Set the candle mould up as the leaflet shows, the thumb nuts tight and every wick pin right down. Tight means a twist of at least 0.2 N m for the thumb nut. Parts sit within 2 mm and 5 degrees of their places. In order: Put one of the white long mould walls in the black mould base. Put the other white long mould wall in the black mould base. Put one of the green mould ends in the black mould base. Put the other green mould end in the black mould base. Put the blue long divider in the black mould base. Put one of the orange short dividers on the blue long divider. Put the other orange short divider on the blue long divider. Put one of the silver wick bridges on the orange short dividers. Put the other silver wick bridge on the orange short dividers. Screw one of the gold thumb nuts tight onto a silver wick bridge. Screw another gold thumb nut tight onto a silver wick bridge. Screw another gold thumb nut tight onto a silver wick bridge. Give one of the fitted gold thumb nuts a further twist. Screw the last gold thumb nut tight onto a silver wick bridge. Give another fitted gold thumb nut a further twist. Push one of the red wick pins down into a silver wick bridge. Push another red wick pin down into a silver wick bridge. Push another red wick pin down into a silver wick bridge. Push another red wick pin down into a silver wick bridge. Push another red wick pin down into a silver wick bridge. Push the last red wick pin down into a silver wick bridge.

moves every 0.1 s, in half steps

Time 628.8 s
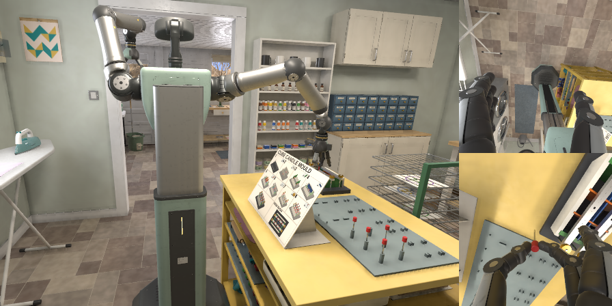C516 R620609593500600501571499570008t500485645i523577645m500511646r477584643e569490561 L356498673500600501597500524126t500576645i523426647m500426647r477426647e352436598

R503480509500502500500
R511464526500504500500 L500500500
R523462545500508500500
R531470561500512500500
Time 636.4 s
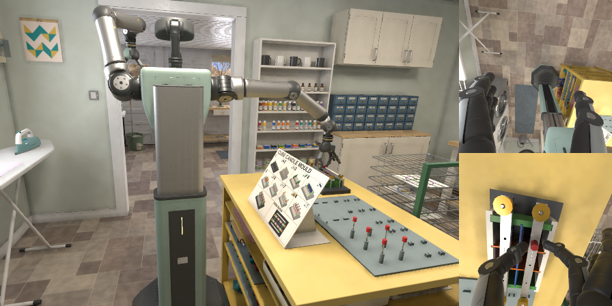C516 R646620641501600504589498545024t500478645i523602629m500520647r477599632e580513610 L356498674500600501597500524126t500576645i523426647m500426647r477426647e352436598

R497454497
R497456497501500502500
R497468497
R499480498
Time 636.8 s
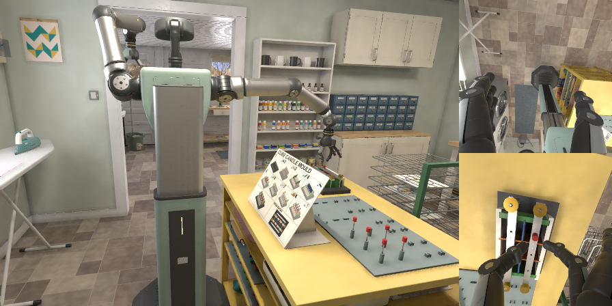C516 R645612641500600504589498545024t500478645i523602629m500520647r477602629e580509608 L356498673500600501597500524126t500576645i523426647m500426647r477426647e352436598

hold
hold
R497498497
hold
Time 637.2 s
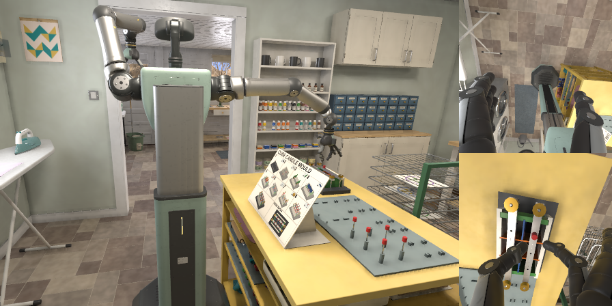C516 R645611641500600504589498545024t500478645i523602629m500520647r477602629e580509608 L356498674500600501597500524126t500576645i523426647m500426647r477426647e352436598

hold
B498500500
B492500500
B482501500
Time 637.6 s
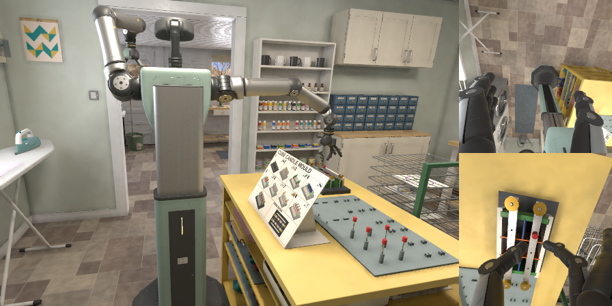C516 R646611640500600504589498545024t500478645i523602629m500520647r477602629e580509607 L356499673500600500597500524126t500576645i523426647m500426647r477426647e352436596

B472501500
B463501499
B455502499
B448502499
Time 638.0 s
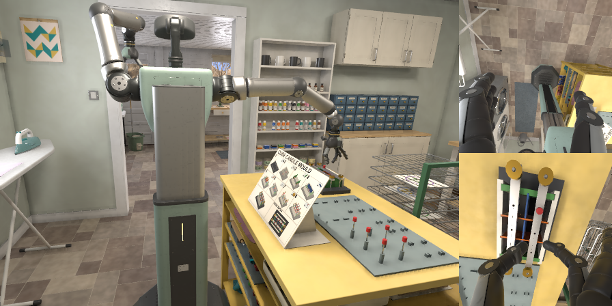C516 R649611624500600504589498545024t500478645i523602629m500520647r477602629e583509591 L360498658500600501597500524126t500576645i523426647m500426647r477426647e355436581

B441502499
B436502501
B434503499
B430503498
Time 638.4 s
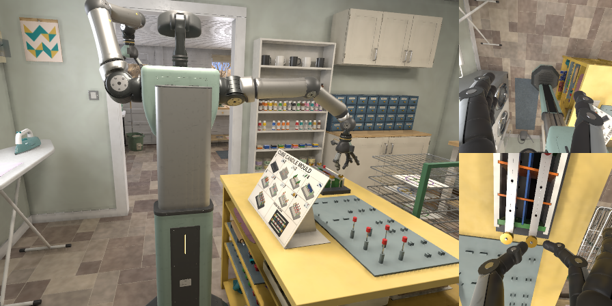C516 R655612599500600503589499545024t500478645i523602629m500520647r477602629e589506562 L366498634500600500597500523126t500576645i523426647m500426647r477426647e358436552

B430503498
R495502498 B432503499
B434502499
B437502499
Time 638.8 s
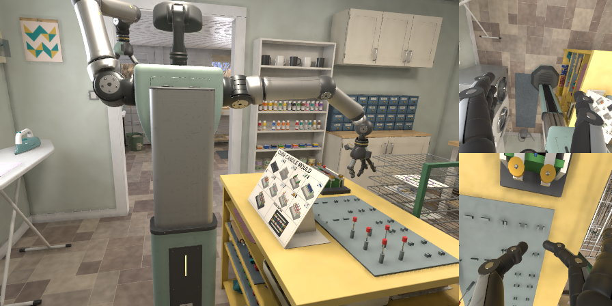C516 R661611568500600504589498545024t500478645i523602629m500520647r477602629e595507532 L372498603500600501597500523126t500576645i523426647m500426647r477426647e365436524

R494500496 B442502499
B447502499
B455502499
B463502499
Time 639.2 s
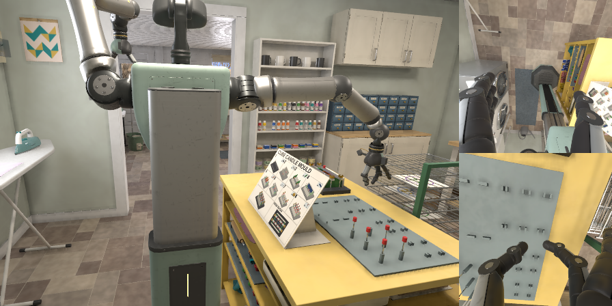C516 R666611544500600504590498544024t500478645i523602629m500520647r477602629e600506508 L377497580500600501597500523126t500576645i523426647m500426647r477426647e369436502

B470501500
B478500500
R478494504 B490500500
hold
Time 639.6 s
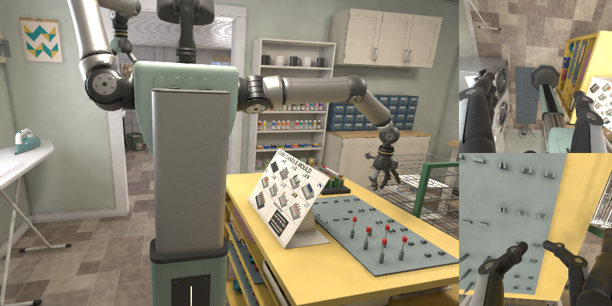C516 R669611534500600504589498545024t500478645i523602629m500520647r477602629e602505497 L381497570500600501597500523126t500576645i523426647m500426647r477426647e371437494

R481500501498502501500
hold
hold
hold
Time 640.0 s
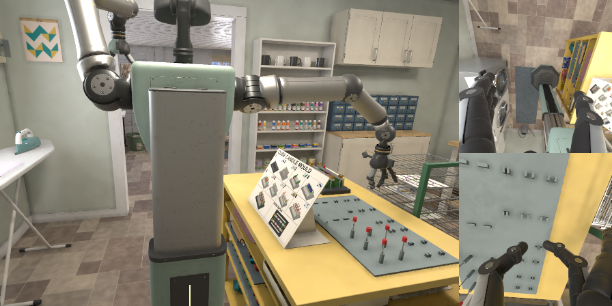C516 R667611536500600503590499544024t500478645i523602629m500520647r477602629e602505499 L378498573500600500597499523126t500576645i523426647m500426647r477426647e371437494

hold
hold
hold
hold
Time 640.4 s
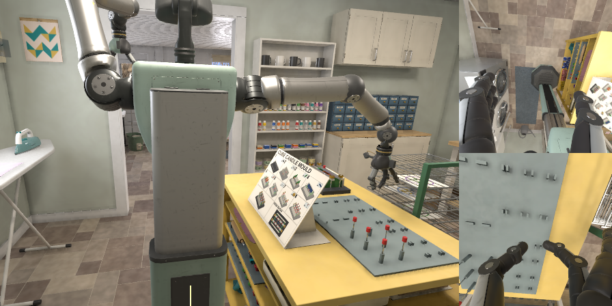C516 R668611535500600503590499544024t500478645i523602629m500520647r477602629e602505498 L379498571500600501597500523126t500576645i523426647m500426647r477426647e370437494

R487500494500498500500 L499502496
R477502478500486500500t500499500m500502500
R463502458500472500500 L500500494
R447502436500452500500m500501500
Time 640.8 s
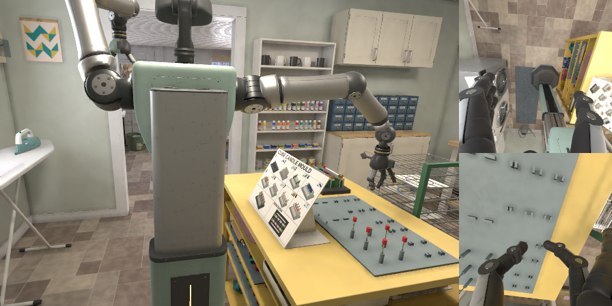C516 R664611532500600503584498554026t500478645i523602629m500521647r477602629e601501493 L379498572500600501597500523126t500576645i523426647m500426647r477426647e370437494

R431502423499436498500t500499500
R422502414499428498500
R418504409500422500500
R418504411498422501500
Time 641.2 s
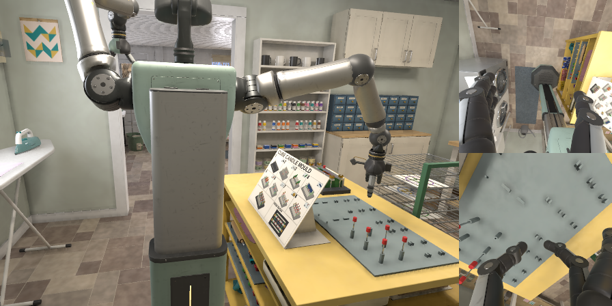C516 R649611515501600503545497589027t500477645i523602629m500522647r477602629e597488476 L379498571500600501597500523126t500576645i523426647m500426647r477426647e370437494

R418504409498420501500
R420504410498422501500
R420502408500422500500
R425502417500430500500
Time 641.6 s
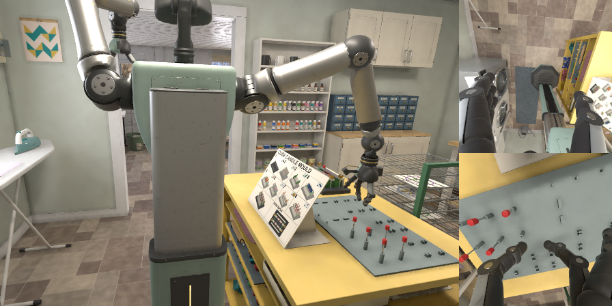C516 R632612496500600502487498599027t500477645i523602629m500522647r477602629e590476468 L379498572500600501597500523126t500576645i523426647m500426647r477426647e370437494

R435502428500438500500
R454502449498454501500
R471502468498472501500
R485502482500486500500
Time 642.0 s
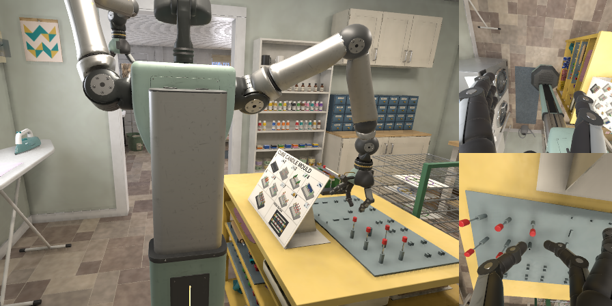C516 R622612485500600501454499589027t500477645i523602629m500521647r477602629e586471466 L379498571500600501597500523126t500576645i523426647m500426647r477426647e371437494

hold
R497500497
hold
hold
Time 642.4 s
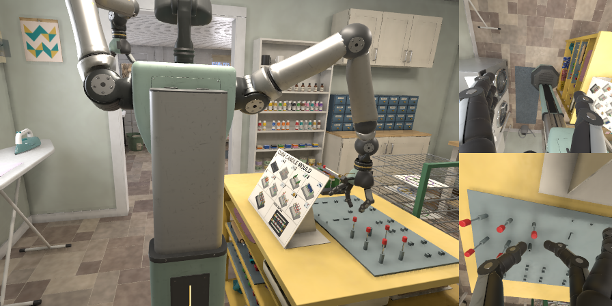C516 R622612484499600502452498588027t500477645i523602629m500521647r477602629e586470466 L379498572500600501597500523126t500576645i523426647m500426647r477426647e371437494

hold
hold
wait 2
R497502497
R498504494
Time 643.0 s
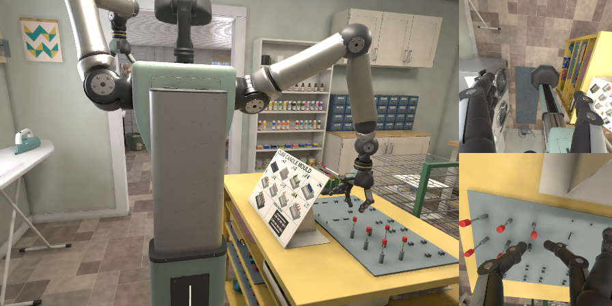C516 R622612485499600502452498588027t500477645i523602629m500522647r477602629e586470466 L379498572500600501597500523126t500576645i523426647m500426647r477426647e371437494

hold
hold
hold
R499518496
R501538496498500501500
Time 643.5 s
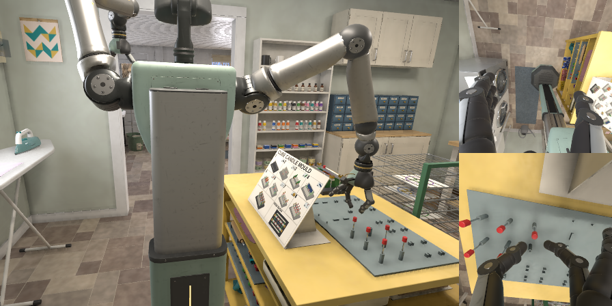C516 R622614484499600502452498588027t500477645i523602629m500521647r477602629e587472466 L379498571500600501597500523126t500576645i523426647m500426647r477426647e371437494

R502548495
R501546496
R498536494
R497524497
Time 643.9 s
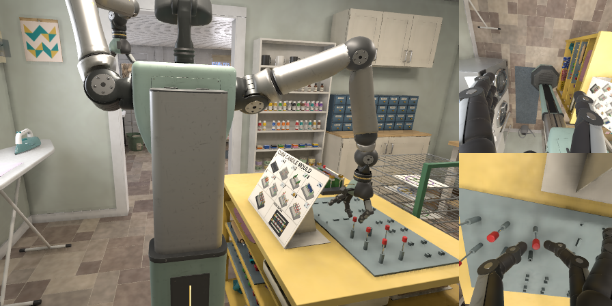C516 R623623484499600501452499588027t500477645i523602629m500522647r477602629e591479468 L380498572500600501597500523126t500576645i523426647m500426647r477426647e371437494

R497512497
hold
hold
R497500497500498500500
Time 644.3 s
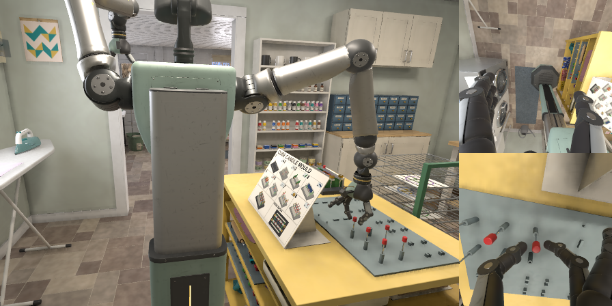C516 R622625484499600501452499588027t500477645i523602629m500521647r477602629e592481469 L379498571500600501597500523126t500576645i523426647m500426647r477426647e370437494

hold
hold
Rt500502500m500498500
Rt500505500m500494500
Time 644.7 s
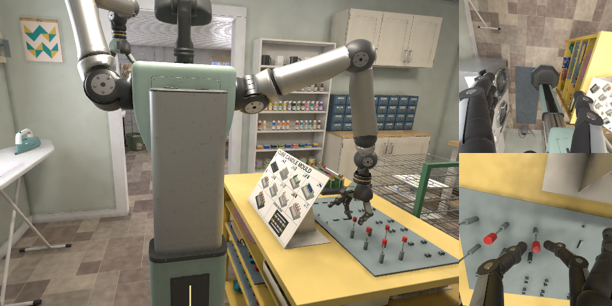C516 R622625484499600501452499587026t500477645i523602629m500521647r477602629e592480469 L379498572500600501597500523126t500576645i523426647m500426647r477426647e371437494

hold
Rt500505500m500494500
Rt500505500m500494500
Rt500505500m500494500
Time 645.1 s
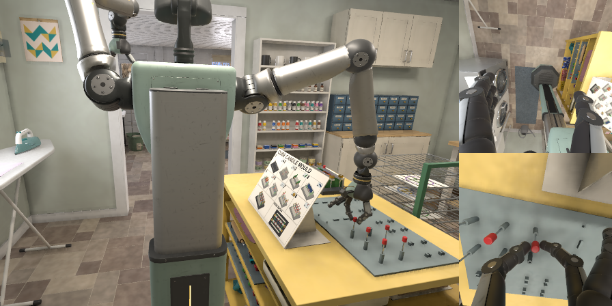C516 R622625484499600501452499587013t500483645i523602629m500514647r477602629e592480469 L379498572500600501597500523126t500576645i523426647m500426647r477426647e371437494

Rt500505500m500494500
Rt500501500m500498499
Rt500504498i500499501m500492496r500498502
Rt500508496i500497503m500486493r500495504
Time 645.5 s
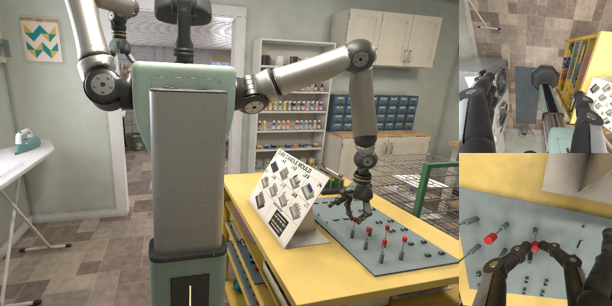C516 R622625484499600501452499587010t500484645i523602629m500512647r477602630e592480469 L379498571500600501597500523126t500576645i523426647m500426647r477426647e371437494

Rt500511495i500494505m500483492r500494505
Ri500494505r500494505
Ri500494505r500494505
Ri500494505r500493505
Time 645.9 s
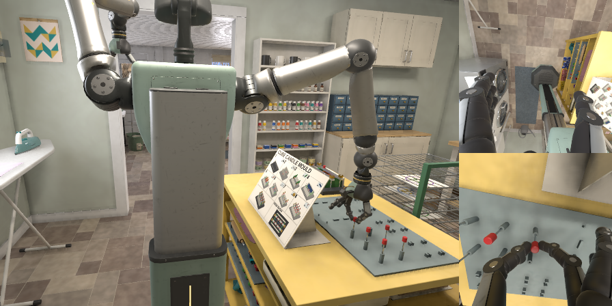C516 R622625484499600501452499587009t500485644i523596635m500511646r477595636e592480469 L379498572500600501597500523126t500576645i523426647m500426647r477426647e371437494

Ri500493505r500493505
Ri500493504r500493504
R497498497i500493504r500493504
R497486497i500493504r500493504
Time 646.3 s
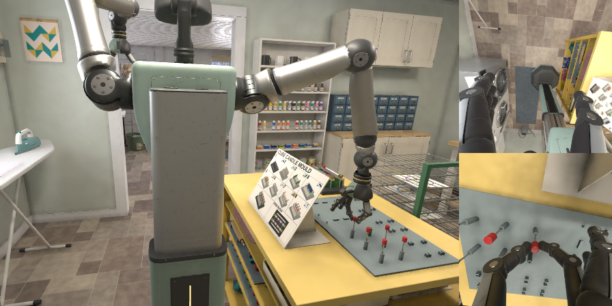C516 R622624484499600501452499587009t500485644i523587640m500511646r477586641e592480469 L379498572500600501597500523126t500576645i523426647m500426647r477426647e371437494

R497472497i500493504r500493504
R498458494i500493504r500493504
R499446496e490482497
R497436497i500495502
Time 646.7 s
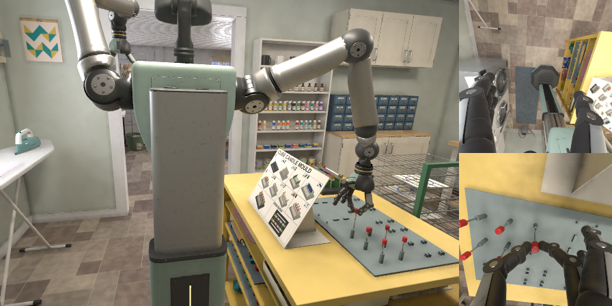C516 R622614484499600501452499587009t500485644i523580644m500512646r477579645e588474467 L379498572500600501597500523126t500576645i523426647m500426647r477426647e370437494

R497432497
R497444497
R497464497
R497484497
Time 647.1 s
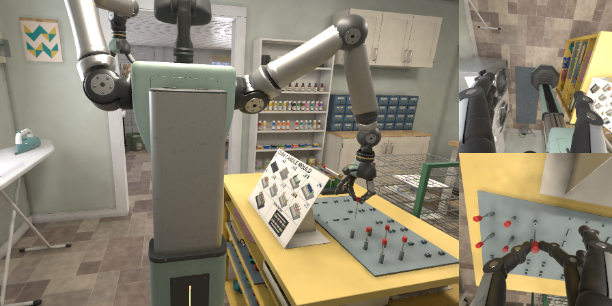C516 R622604484499600501452499587009t500485644i523577645m500512646r477579645e582465465 L379498572500600501597500523126t500576645i523426647m500426647r477426647e370437494

hold
hold
hold
hold
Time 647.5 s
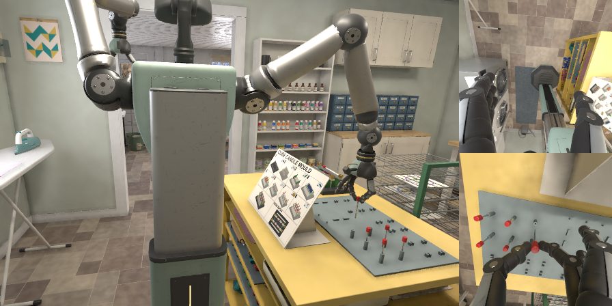C516 R622604484499600501451499587009t500485644i523577645m500512646r477579645e582464465 L379498571500600501597500523126t500576645i523426647m500426647r477426647e371437494

B504500500
B511499500
B520499500
B528499500
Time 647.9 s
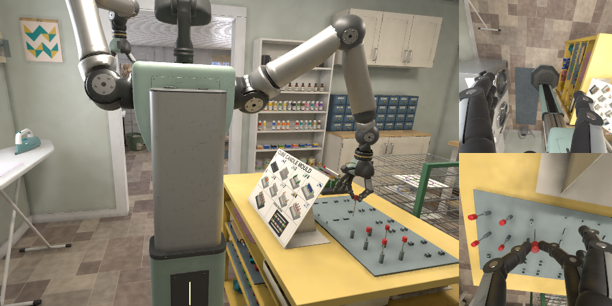C516 R621604488499600501452498587009t500485644i523577645m500512646r477579645e581464470 L379497576500600501597500523126t500576645i523426647m500426647r477426647e370437499

R496500508 L493506511 B535499500
B541499500
B548499500
B552498500
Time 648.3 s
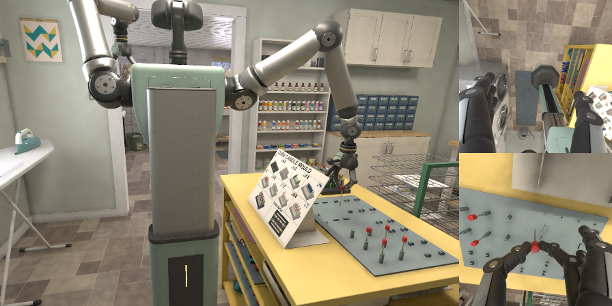C516 R616603509499600500451499587009t500485644i523577645m500512646r477579645e578465487 L372499597501600500597499523126t500576645i523426647m500426647r477426647e367437515

B556497500
B559497500
B562498499
B564498500
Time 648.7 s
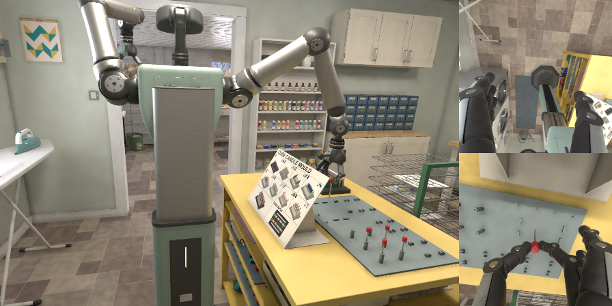C516 R613604533499600501452499588009t500485644i523577645m500512646r477578645e574466512 L370498621500600501597500522126t500576645i523426647m500426647r477426647e362436540

B564498500
B564498500
B563498500
B558498500
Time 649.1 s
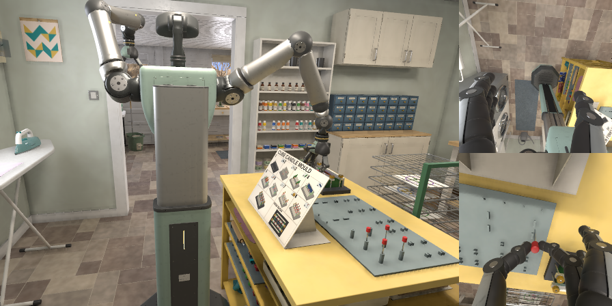C516 R607603561499600501452499587009t500485644i523577645m500512646r477579645e568466538 L363498648500600501597500523126t500576645i523426647m500426647r477426647e356436566

B555498500
B549498500
B544499500
B537499500
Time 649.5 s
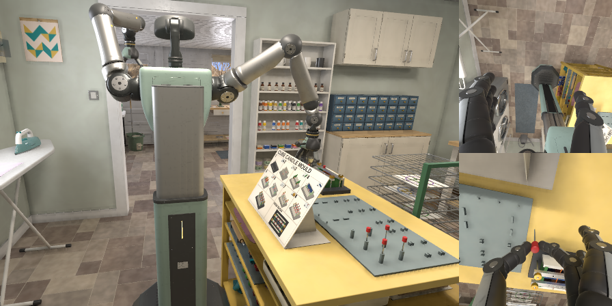C516 R602603579499600501452499588009t500485644i523577645m500512646r477579645e564466560 L358498666501600501597499523126t500576645i523426647m500426647r477426647e353436589

B530499500
B523499500
B516499500
hold
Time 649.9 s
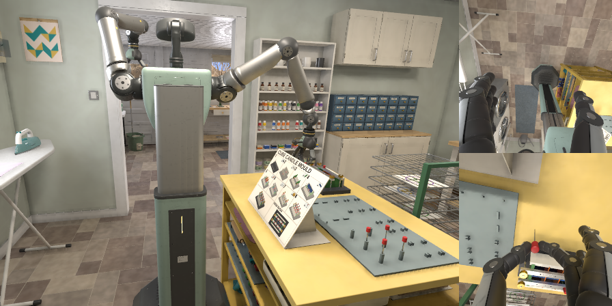C516 R601604590499600500452499587009t500485644i523577645m500512646r477579645e563467572 L359499678500600500597500523126t500576645i523426647m500426647r477426647e353436601

hold
hold
hold
hold
